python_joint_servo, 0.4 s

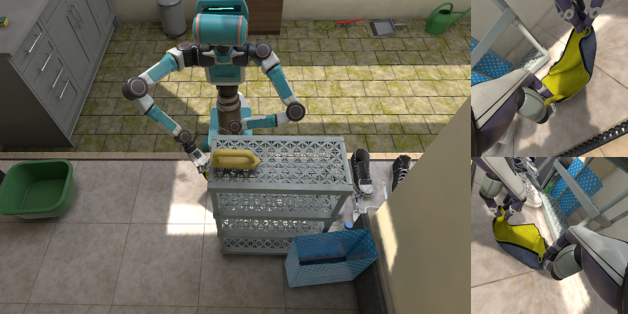R joints 114 40 -142 110 8 -15 88, 538 -106 145, 6 6 -100, 66 75 8, 0, tips 15 43 119, 21 56 121, 4 57 121, -13 52 119, -27 54 107. L joints 69 35 -98 119 13 -82 95, 466 44 99, 0 0 -100, -100 0 0, 1, tips 17 -43 118, 21 -59 122, 4 -59 122, -12 -56 120, -28 -58 107. Torso joints 182. Camera 1451 116 1580, -57 -3 -82, -2 100 -3
right.servo_j([1.983, 0.697, -2.481, 1.918, 0.136, -0.270, 1.542])
right.gripper.move(0.000)
right.move_thumb(0.015, 0.043, 0.119)
right.move_index(0.021, 0.056, 0.121)
right.move_middle(0.004, 0.057, 0.121)
right.move_ring(-0.013, 0.052, 0.119)
right.move_little(-0.027, 0.054, 0.107)
left.servo_j([1.206, 0.612, -1.716, 2.077, 0.233, -1.435, 1.661])
left.gripper.move(0.001)
left.move_thumb(0.017, -0.043, 0.118)
left.move_index(0.021, -0.059, 0.122)
left.move_middle(0.004, -0.059, 0.122)
left.move_ring(-0.012, -0.056, 0.120)
left.move_little(-0.028, -0.058, 0.107)
torso.move(0.182)

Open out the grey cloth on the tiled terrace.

right.servo_j([2.156, 0.600, -2.559, 1.871, 0.266, -0.167, 1.578])
right.move_thumb(0.017, 0.054, 0.115)
right.move_index(0.020, 0.047, 0.119)
right.move_middle(0.004, 0.055, 0.120)
right.move_little(-0.027, 0.055, 0.107)
left.servo_j([1.377, 0.686, -1.626, 2.091, 0.456, -1.398, 1.532])
left.gripper.move(0.000)
left.move_thumb(0.018, -0.052, 0.114)
left.move_index(0.020, -0.051, 0.120)
left.move_middle(0.004, -0.055, 0.121)
left.move_ring(-0.012, -0.055, 0.120)
left.move_little(-0.028, -0.057, 0.107)
